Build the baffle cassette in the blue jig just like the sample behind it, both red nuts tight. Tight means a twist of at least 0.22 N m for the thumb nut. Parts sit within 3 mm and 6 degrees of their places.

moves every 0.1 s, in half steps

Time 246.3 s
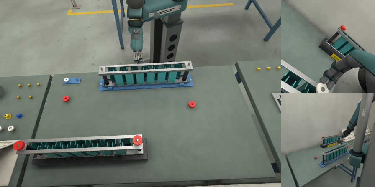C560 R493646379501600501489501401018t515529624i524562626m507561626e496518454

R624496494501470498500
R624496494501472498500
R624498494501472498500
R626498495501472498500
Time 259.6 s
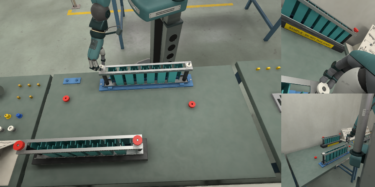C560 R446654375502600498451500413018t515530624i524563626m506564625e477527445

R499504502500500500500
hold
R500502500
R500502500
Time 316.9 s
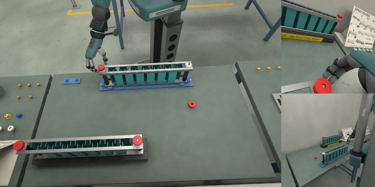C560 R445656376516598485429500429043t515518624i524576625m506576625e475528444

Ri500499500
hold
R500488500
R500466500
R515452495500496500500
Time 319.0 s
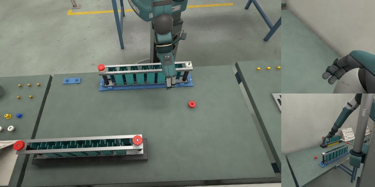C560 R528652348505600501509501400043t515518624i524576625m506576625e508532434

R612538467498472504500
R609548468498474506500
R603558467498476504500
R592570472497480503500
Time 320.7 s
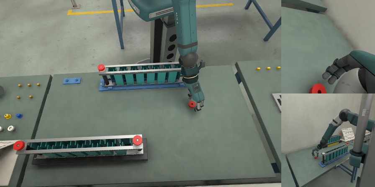C560 R558688339500600500534500406043t515518624i524576625m506576625e527564414

R500528500
R498518499
hold
hold
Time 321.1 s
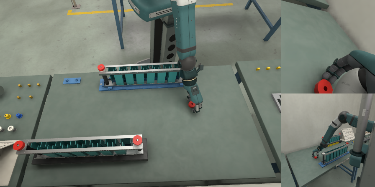C560 R558692339500600500534500406043t515518624i524576625m506576625e527567413

Rt500505500i500495500m500495500
hold
Ri500495500m500495500
Rt500504500i500495500m500495500
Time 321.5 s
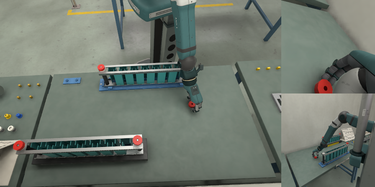C560 R558692339500600500534500406035t515522624i524571625m506572625e527567413

Rt500504500i500495500m500495500
Rt500504500i500495500m500495500
Rt500499500i500499500m500495500
Rt500502499i500498499m500499499
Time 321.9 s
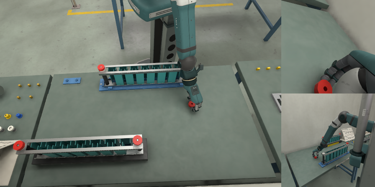C560 R558692339500600500534500406028t515524625i524567626m506567626e527567413

Rt500506499i500497499m500499499
hold
R500498500t500505500i500498500
R500488500
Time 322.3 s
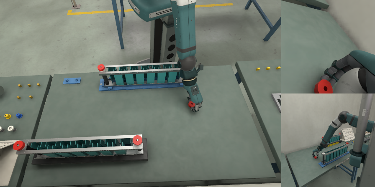C560 R558691339500600500534500406027t515524625i524567626m506567625e527567413

R500478500
R500468500t501504499
R500464500
R500464500
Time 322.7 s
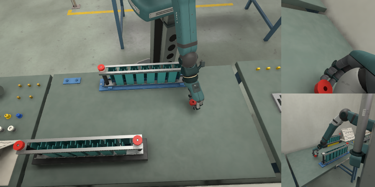C560 R558685339500600500534500406027t515524625i524567626m506567625e526563415

R500468500
R499480502i499497499
R500490500
hold
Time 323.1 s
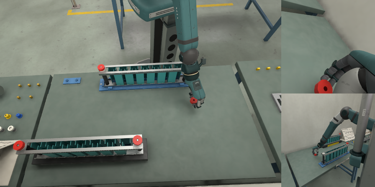C560 R558682339500600500534500406027t515524624i524567625m506567625e526560416

Rt501505499
R500498504
R499484519
R496464535500498500500
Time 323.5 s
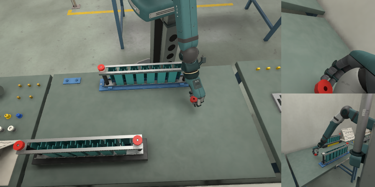C560 R558680341500600500534500406027t515525624i524567625m506567625e526558417

R494442556
R492430570500496500500
R491422579
R491418583502496501500
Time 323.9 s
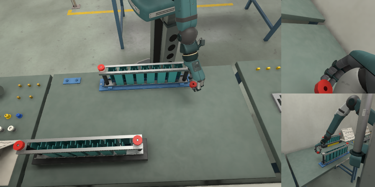C560 R556665355501600499536499407027t515525624i524567625m506567625e524543427

R490416585502496501500
R493418584502496501500
R492426575502496501500
R494438565502496501500
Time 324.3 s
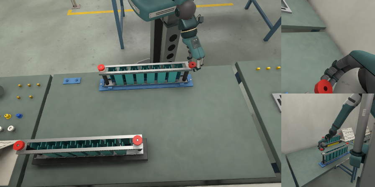C560 R554649371501600499539499408027t515525624i524567625m506567625e519527443

R496458550
R498478536
R499492517
R500496504502500501500
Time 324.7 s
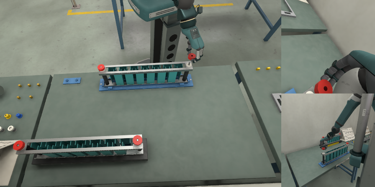C560 R553645378501600500540500408027t515525624i524567625m506567625e517522451

hold
hold
R499514502
R499528502
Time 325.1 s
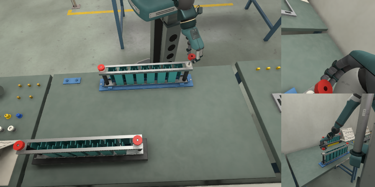C560 R553646378500600501540500408027t515525624i524567625m506567625e517522450

R498532499500502500500
R498528499
R500522500
R499518502
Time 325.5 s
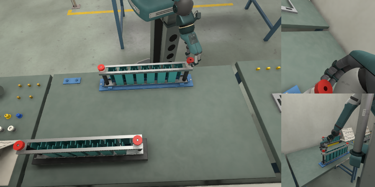C560 R553652378501600501539500408027t515525624i524567625m506567625e519525446

hold
hold
hold
R500508500
R500514500
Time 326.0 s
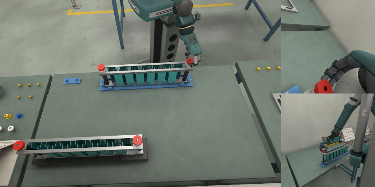C560 R553653378501600501539500408027t515525624i524567625m506567625e519526445

hold
hold
R499500502498500499500
hold
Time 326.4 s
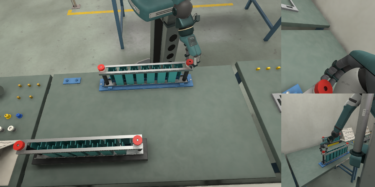C560 R553655378501600500539500408027t515525624i524567625m506567625e519526444

hold
Rt500503499i500498499
Rt500501500i500499500m500499500
R502498501t500499500i500501500m500501500
Rt500497500i500503500m500503500
Rt500495500i500505500m500506500
R500500500t500493500i500507500m500508500
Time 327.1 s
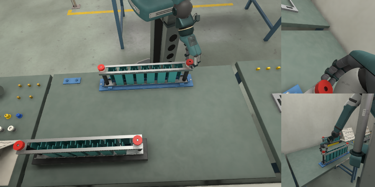C560 R553654378501600500539500408031t515523624i524569625m506569625e520526444

Rt500496500m500506500
Rm500503500
hold
hold
hold
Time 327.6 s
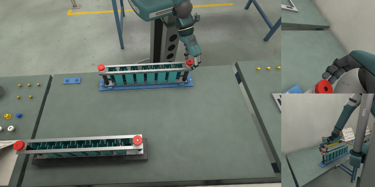C560 R553655378501600500539500408042t515518624i524575625m506576625e520526444

R500474500
R499454502502498501500
R497460503509490510500
R497482503516482520500
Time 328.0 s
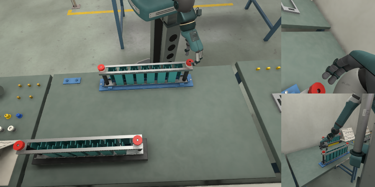C560 R553648378496600504543505410043t515518624i524575625m506576625e518523448

R497492501524476525500
R497494503530472528500
R496494505533472529500
R496494505537472526500
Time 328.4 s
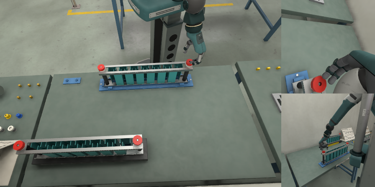C560 R551647379477596519555529421043t515518624i524575625m506576625e519525446

R497496501536472524500
R497498501535470521500
R497498503532470518500
R497502501527472514500
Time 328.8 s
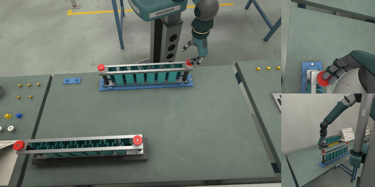C560 R550646380455583534563556447043t515518624i524575625m506576625e523531439

R500514500516482509500
R502524501506500502500
R502520505500544500500
R501514507500586500500
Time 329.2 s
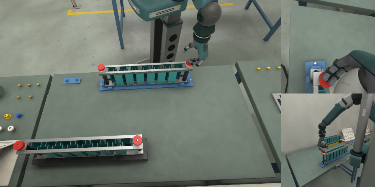C560 R551648381460580544554559441039t515518624i523572625m506572624e524534436

R503512508502608501500i500505501m501504501
R503510508502612501500m501505502
R505510509502614501500i501507501m501506502
R506510507502612501500i501508501m501506502
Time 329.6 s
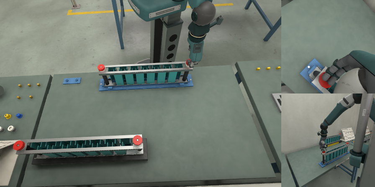C560 R554648381503581559497559419039t515518624i523572625m506573624e522533437

R507512505504612502500i501508501m501507502
R509512504504610502500i501509501
R507512503504610502500m500507503
R508512501502608501500i501510501m500508503
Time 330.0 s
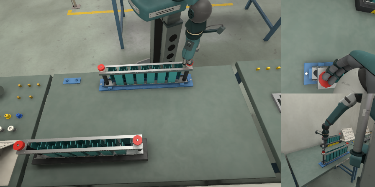C560 R556648380544580541442560445040t515518624i523573625m506574624e521531439

R507512499502606501500
R507514499502608501500i502510501
R506514496502606501500i502510501m501508503
R506514496502606501500i502511501
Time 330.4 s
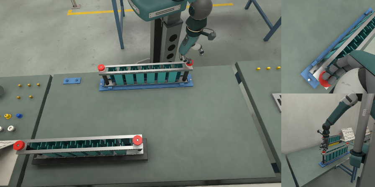C560 R557647378560580501420560499041t515518624i524574625m507574625e521529441

R504514495500606500500m500509502
R502516494500606500500m500508502
R500516494500606500500i501511500m500508502
R500516496500598500500
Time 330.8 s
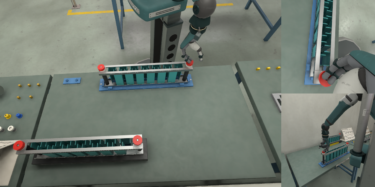C560 R556647375545580460440560553042t515518624i524575625m507575625e523529442

R502516496500564500500m500509502
R503516499500528500500m499509502
Ri500512501
hold
R502512501m499510503
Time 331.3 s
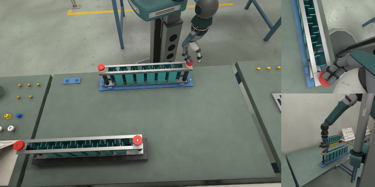C560 R556647374536581453451559564041t515518624i524575625m507575625e524530441

R504502502
R504492502498494499500
R505494504498456499500
R503498508498414499500m500506500
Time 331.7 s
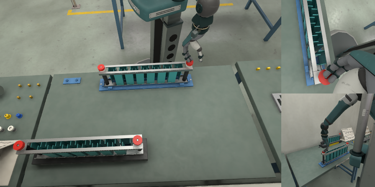C560 R557646374538581455448559562048t515518624i524582626m506581628e523529442

R502502510498392499500i500503500m500502499
R501502509498386499500i500501500m500500499
R501502509498384499500i501499500m500498499
R501502507498384499500i501498500m500495499
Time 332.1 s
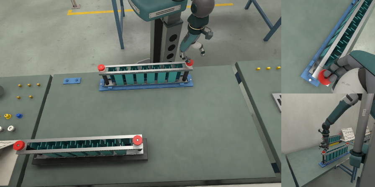C560 R558646378560580500420560501049t515518624i524583626m506582627e521528442

R499502508500386500500i501497500m500494499
R494502508500386500500i500496500
R492500508500384500500i500496500
R493500506500382500500i499496500
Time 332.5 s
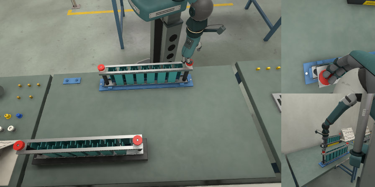C560 R557646381541580544445560442044t515518624i524579626m506576626e521530440

R492500503498382499500
R492500503500380500500
R490500502500380500500
R491500501500378500500
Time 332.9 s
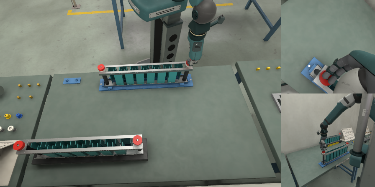C560 R553646382494580560507560421043t515518624i524576626m506576626e522532437

R491500496500378500500
R492500494500378500500
R492500492500376500500
R494500493500376500500
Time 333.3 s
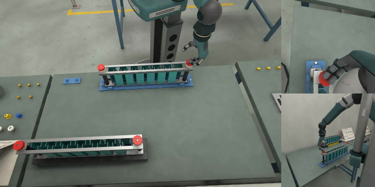C560 R550646381455580540560560448043t515518624i524576626m506576626e524534436

R497500492500376500500
R497500492500376500500
R499500491500378500500
R503500493500378500500
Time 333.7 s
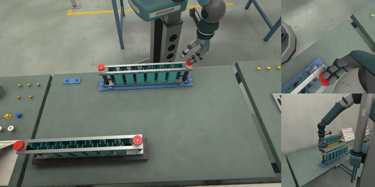C560 R549646377442580483577560522043t515518624i524576626m506576626e526533438

R506500492500378500500
R508500492500378500500
R507500494500380500500
R508500497500380500500
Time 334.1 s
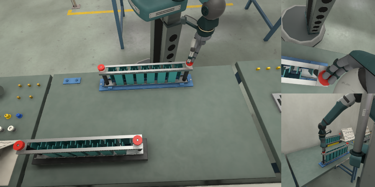C560 R552646373475580445533560573043t515518624i524576626m506576626e526531440

R509500499500382500500
R508502501500390500500
R506512500500430500500
R502520501500478500500
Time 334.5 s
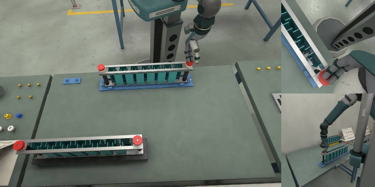C560 R555647373516580442479560577043t515518624i524576626m506576626e525530442

R498516499500542500500
R495514496500590500500m501502501
R493512497500614500500i501505500m501504501
R490510498500620500500i501506500
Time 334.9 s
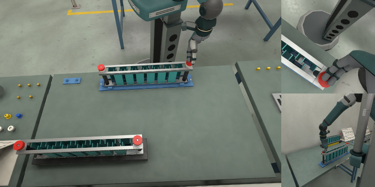C560 R553648374488580441515560579038t515518624i523571625m506572624e526531440

R489510500500624500500i501507501m501506502
R490510502498624499500i501508501m501507502
R491510505500624500500i501508501m501507502
R492510508500624500500i501509501m501508503
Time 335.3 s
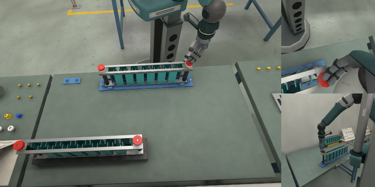C560 R550648375448580470569560540039t515518624i523572625m506572624e527534438

R493512510500626500500i501510501m501508503
R495512511500628500500m501509503
R497512512502628501500i502511501
R499512513502626501500m501510503
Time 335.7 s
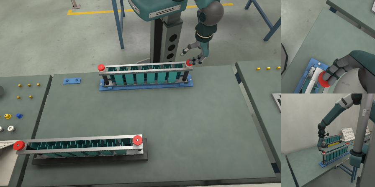C560 R549648379444580521575560471040t515518624i523573625m506573624e525534436

R502512512502626501500i502512502
R506512511502626501500m501511503
R507512509504624502500i502512501
R509514508504624502500i502513501m501511502
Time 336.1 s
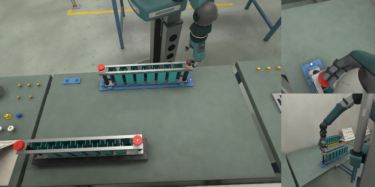C560 R552648381481581556526559424040t515518624i523573626m506574625e523533436

R511514505504624502500
R512514503502622501500m501511502
R511516500502622501500i503513500m501511502
R512516498502620501500i503514500
